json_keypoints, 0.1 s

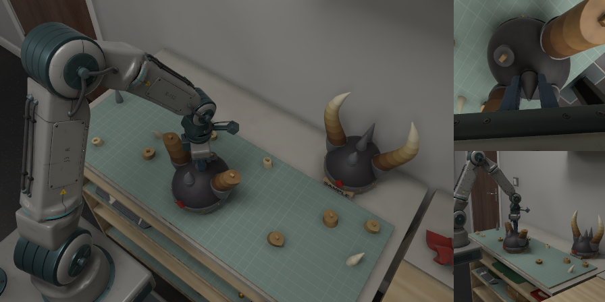R 475 -26 160, 1 0 -100, -71 -71 -1, 25. Base. Camera 9 -441 1042, 49 34 -80, 59 -80 2
{"arm": {"points": [474.0, -26.9, 280.2, 490.6, -10.6, 160.3, 459.1, -42.1, 160.0]}, "base": [0.0, 0.0, 0.000]}

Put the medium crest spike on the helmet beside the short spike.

{"arm": {"points": [474.0, -26.8, 280.0, 495.9, -5.2, 160.3, 453.7, -47.3, 159.8]}}
